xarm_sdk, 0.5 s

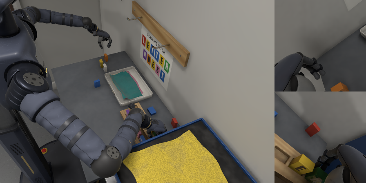R 540 -295 71, 2 -17 -99, 100 1 1, 31, tips 14 24 124, 24 70 126, 7 70 125, -10 40 62, -21 39 56. L 522 475 121, 0 0 -100, -100 -5 0, 32, tips 15 -23 124, 24 -71 125, 6 -71 126, -10 -40 66, -21 -39 59. Base. Camera 179 -794 1011, 30 63 -72, 92 -40 4
right.set_servo_cartesian([539.8, -295.1, 71.3, 179.2, 9.8, 90.4])
right.set_gripper_position(275)
right.move_thumb(14.4, 23.6, 124.4)
right.move_index(23.5, 69.6, 125.8)
right.move_middle(6.5, 69.7, 125.2)
right.move_ring(-9.9, 39.9, 61.8)
right.move_little(-21.3, 39.2, 55.7)
left.set_servo_cartesian([521.8, 475.3, 121.2, -179.9, -0.1, -86.9])
left.set_gripper_position(286)
left.move_thumb(15.0, -23.3, 124.4)
left.move_index(23.8, -70.7, 125.5)
left.move_middle(6.4, -70.7, 125.6)
left.move_ring(-9.7, -39.9, 65.7)
left.move_little(-21.0, -39.0, 59.4)
base.move(0.0, 0.0, 0.0)

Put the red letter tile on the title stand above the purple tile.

right.set_servo_cartesian([540.6, -295.6, 84.1, 179.2, 9.8, 90.4])
right.set_gripper_position(274)
right.move_thumb(14.4, 22.9, 124.4)
right.move_index(23.5, 69.7, 125.8)
right.move_middle(6.5, 69.3, 125.2)
right.move_ring(-9.9, 39.9, 65.7)
right.move_little(-21.3, 39.4, 59.3)
left.set_servo_cartesian([521.6, 475.2, 121.1, -179.9, -0.1, -86.9])
left.set_gripper_position(281)
left.move_thumb(15.1, -23.3, 124.4)
left.move_index(23.8, -70.5, 125.1)
left.move_middle(6.4, -70.8, 125.6)
left.move_ring(-9.8, -40.0, 65.4)
left.move_little(-20.8, -39.0, 59.5)
base.move(0.1, 0.0, 0.0)
